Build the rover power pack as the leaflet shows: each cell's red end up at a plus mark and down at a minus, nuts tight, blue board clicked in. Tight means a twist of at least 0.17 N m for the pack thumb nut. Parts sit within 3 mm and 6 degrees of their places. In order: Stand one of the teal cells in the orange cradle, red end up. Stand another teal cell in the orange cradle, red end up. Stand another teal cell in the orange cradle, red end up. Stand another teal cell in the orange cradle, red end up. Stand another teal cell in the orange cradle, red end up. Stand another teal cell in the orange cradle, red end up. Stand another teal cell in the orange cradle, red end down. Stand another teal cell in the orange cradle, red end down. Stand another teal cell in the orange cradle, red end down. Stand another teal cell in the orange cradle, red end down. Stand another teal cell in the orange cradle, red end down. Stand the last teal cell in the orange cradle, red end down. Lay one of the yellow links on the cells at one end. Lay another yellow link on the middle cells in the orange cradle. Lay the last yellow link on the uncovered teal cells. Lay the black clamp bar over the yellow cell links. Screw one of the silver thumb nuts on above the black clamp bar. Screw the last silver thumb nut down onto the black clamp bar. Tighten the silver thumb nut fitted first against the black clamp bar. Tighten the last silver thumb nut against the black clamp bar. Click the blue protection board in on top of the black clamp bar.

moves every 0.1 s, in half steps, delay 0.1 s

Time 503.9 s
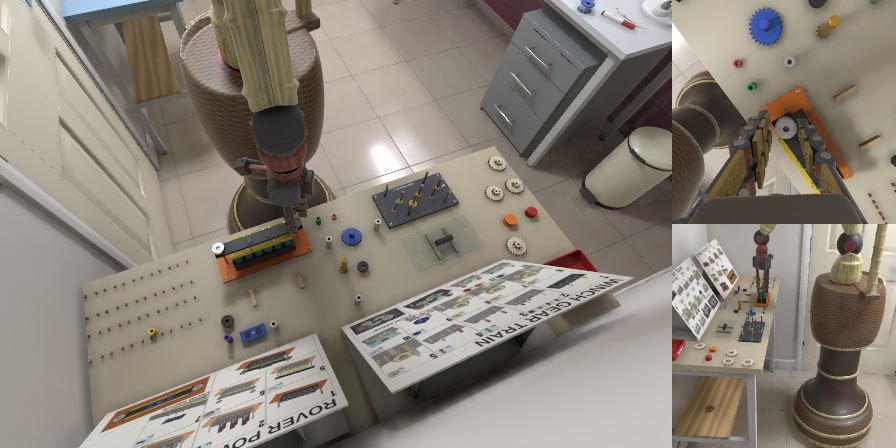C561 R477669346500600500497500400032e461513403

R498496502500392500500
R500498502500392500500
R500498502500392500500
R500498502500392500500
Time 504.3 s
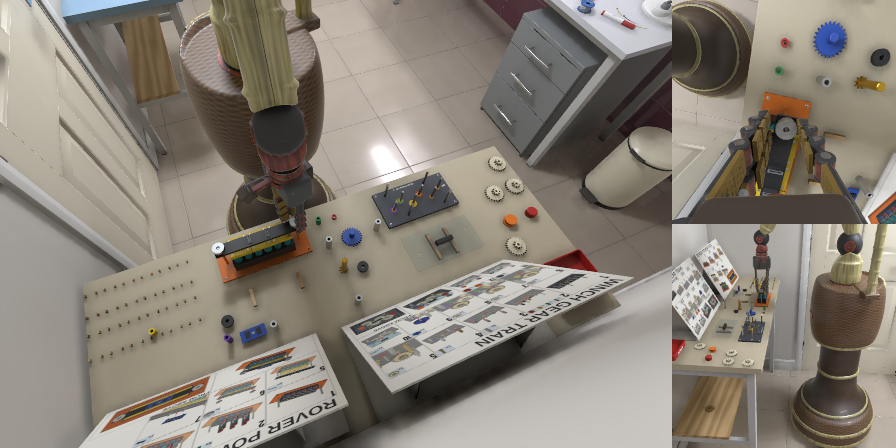C561 R477669346500600500575500434032e462513403

R500496502500392500500
R500496502500398500500
R498496502500434500500
hold
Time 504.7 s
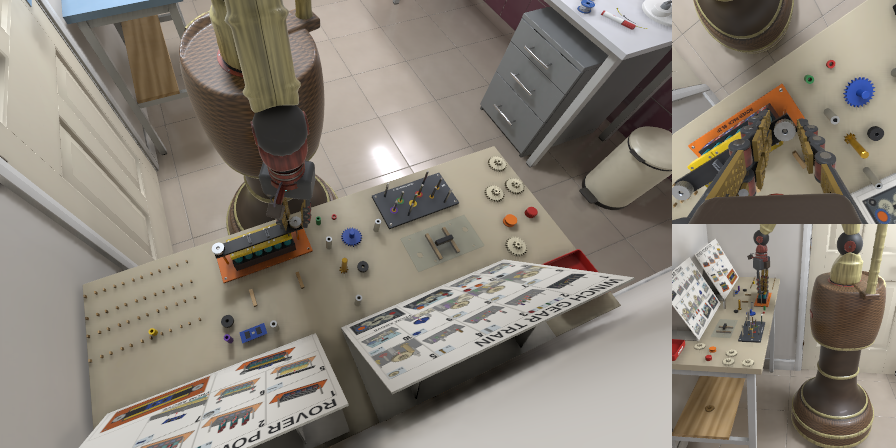C561 R477669346499600500600501501032e462513403

R500498502500496498500
R500498502500500498468
hold
hold
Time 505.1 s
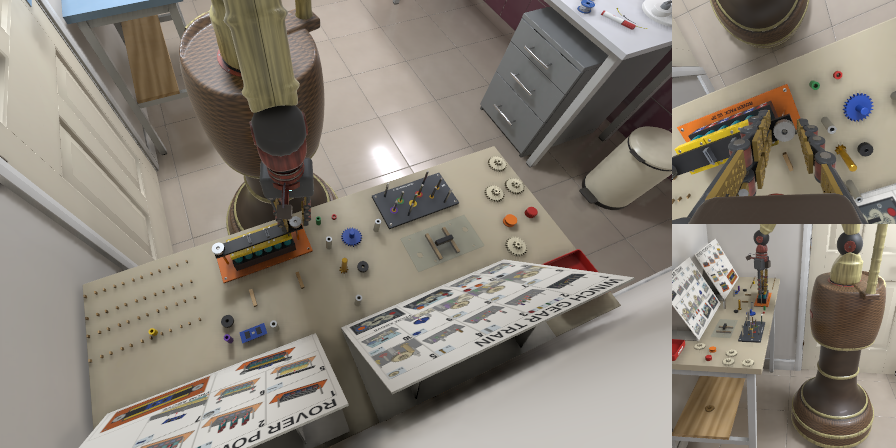C561 R477669346500600501600500506032e461513403

hold
hold
hold
hold
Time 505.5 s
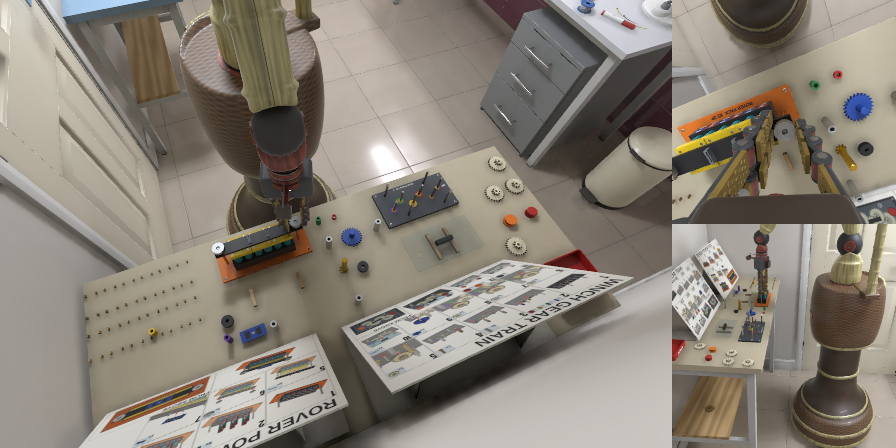C561 R478669346500600501600500506025e461513403

hold
R498496502498506500500
R498496502498540500500
R498496502500576502500
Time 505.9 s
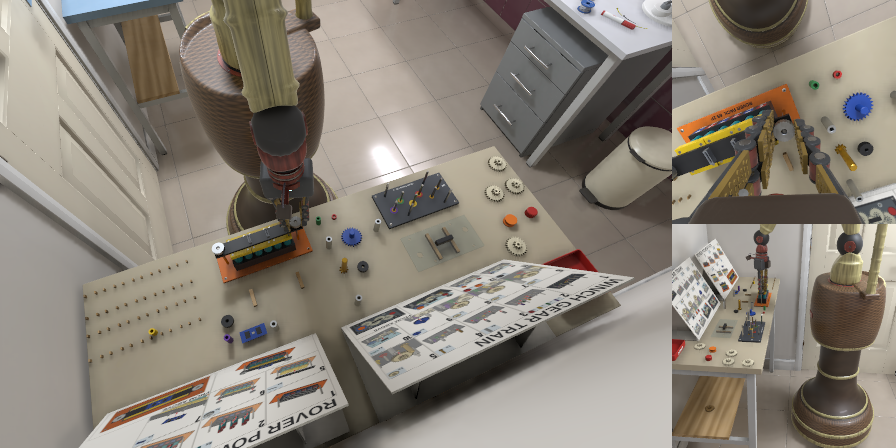C561 R478670346501600500600499502024e461513404

R498496500500596502500
R496496499500600500500
R496496501500602500500
R494496501500602500500
